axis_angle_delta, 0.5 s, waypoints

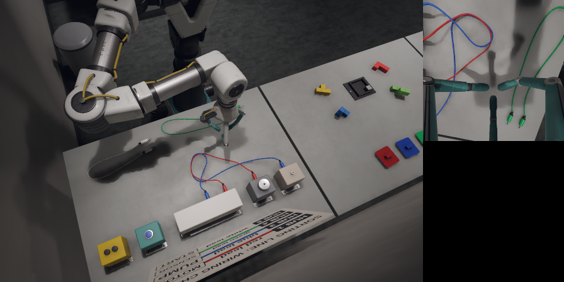R 458 -69 34, 6 -1 -100, -91 41 -6, 21, tips 0 -17 168, 15 8 168, -15 8 168. Base. Camera 815 -343 910, -36 23 -90, 45 89 5

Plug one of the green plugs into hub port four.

position: -6.6 7.5 -3.7; rotation: -0.01 0.17 0.99 20.9; gripper: 2.1; index: 0.0 0.0 0.0; middle: 0.0 0.0 0.0
base: 0.0 0.0 0.0
